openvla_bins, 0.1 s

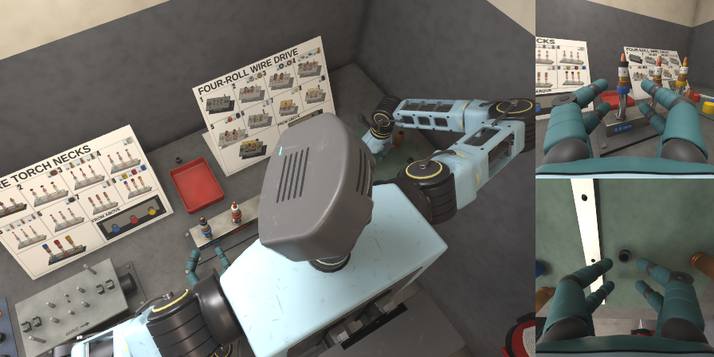R 321 -64 1232, 2 50 86, 85 -46 25, 30, tips 18 -23 131, 19 23 131, -19 23 131, -19 -23 131. L -151 192 1001, -11 -95 30, 99 -11 4, 42, tips 19 29 131, 19 -30 132, -19 -29 131, -19 29 131. Base. Camera 1079, -2 -50 -86

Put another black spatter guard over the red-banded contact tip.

128 129 130 128 128 128 68 128 128 128 128 128 128 128 128 128 128 128 128 128 128 128 128 128 128 96 128 128 128 128 128 128 128 128 128 128 128 128 128 128 128
